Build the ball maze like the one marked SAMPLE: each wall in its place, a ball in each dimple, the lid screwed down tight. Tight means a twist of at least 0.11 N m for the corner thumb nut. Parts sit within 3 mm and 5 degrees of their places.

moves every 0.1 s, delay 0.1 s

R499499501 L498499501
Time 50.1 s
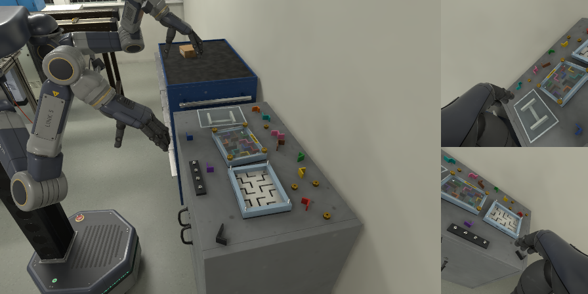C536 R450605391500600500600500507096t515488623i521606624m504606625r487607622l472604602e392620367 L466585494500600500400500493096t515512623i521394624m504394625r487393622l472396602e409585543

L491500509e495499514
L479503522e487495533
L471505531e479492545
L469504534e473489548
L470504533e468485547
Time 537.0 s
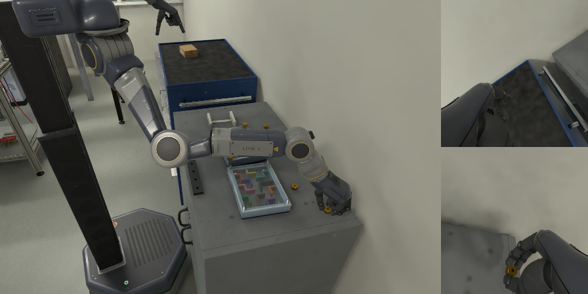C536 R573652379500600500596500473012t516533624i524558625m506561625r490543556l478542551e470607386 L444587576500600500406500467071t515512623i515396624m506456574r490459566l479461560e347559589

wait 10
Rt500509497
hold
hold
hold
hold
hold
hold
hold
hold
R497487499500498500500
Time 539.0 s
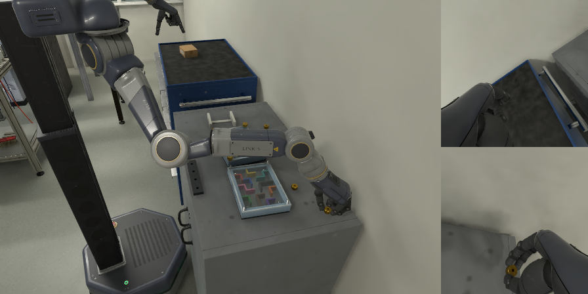C536 R573652379500600500596500473012t515533624i524559625m506561625r490543556l478542551e470607386 L444587576500600500406500467071t515512623i515396624m506456574r490459566l479461560e347559589

R494476500500494500500
R489475501500489500500
R484481504500485500500e489499488
R482487504500483500500e486500489
R481492504500482500500
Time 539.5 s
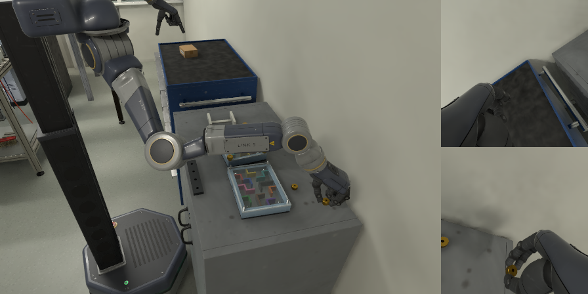C536 R569643380500600500599500488012t515533624i524559625m506561625r490543556l478542551e466606382 L444587576500600500406500467071t515512623i515396624m506456574r490459566l479461560e347559589

R481496504500482500500
R482498504500482500500
R482498504501482500500
R482498504501482500500
R482499503500483501500
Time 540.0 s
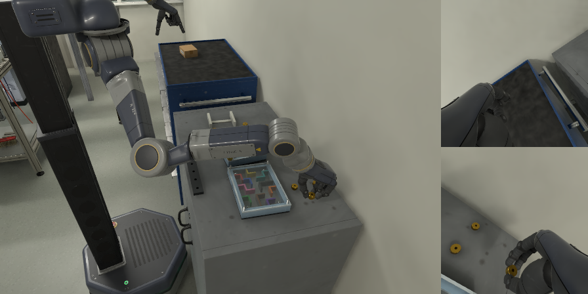C536 R558641383501600500597500525012t515533624i524559625m506561625r490543556l478542551e458608379 L445587576500600500406500467071t515512623i515396624m506456574r490459566l479461560e347559589

R482500504500483501500
R482501504500482500500
R482502504501482500500
R484505504501484500500e495499496
R487507503500487500500
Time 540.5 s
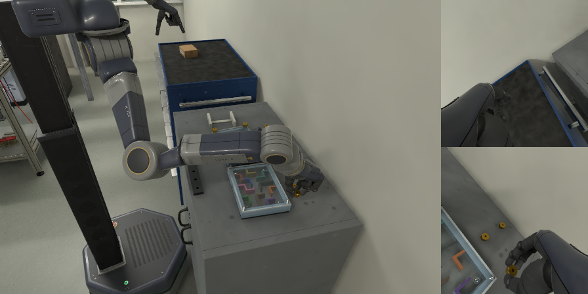C536 R549642385500600500583500556012t515533624i524559625m506561625r490543556l478542551e455609378 L444587576500600500406500467071t515512623i515396624m506456574r490459566l479461560e347559589

R492505501500492500500
hold
hold
R499499500t500508498i498495498
hold
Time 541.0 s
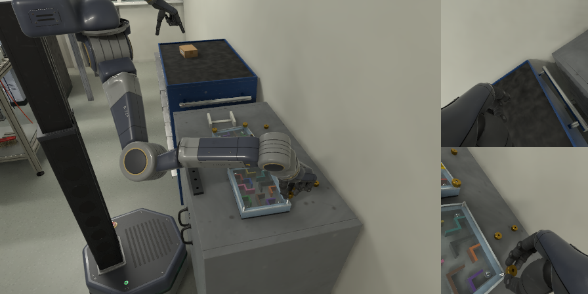C536 R547644386500600500577500564012t515533624i524558625m506561625r490543556l478542551e454609377 L445587576500600500406500467071t515512623i515396624m506456574r490459566l479461560e347559589

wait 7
Rt501510497m501495498
hold
hold
hold
Rt501511497
hold
Rm499494498
Rt502512497
